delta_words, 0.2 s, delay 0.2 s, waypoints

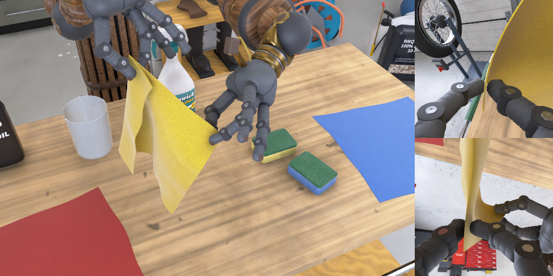R -106 359 550, 38 82 -43, 69 6 72, 1, tips 0 -25 145, 23 77 145, 0 -6 143, -23 78 145. L 13 445 475, -58 37 -73, -61 39 69, 0, tips 0 12 146, 23 -85 142, 0 -6 148, -23 -85 142. Camera 706, 0 69 72, 100 0 0

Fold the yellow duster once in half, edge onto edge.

R left 7 down 1 near 3 tipaway 2 cw 2 tipright 2 open 14t500498499i500513493m500520503r500512493 L right 3 up 4 away 4 cw 1 tipright 2 open 1t500483493i500503501m500523488r500503501
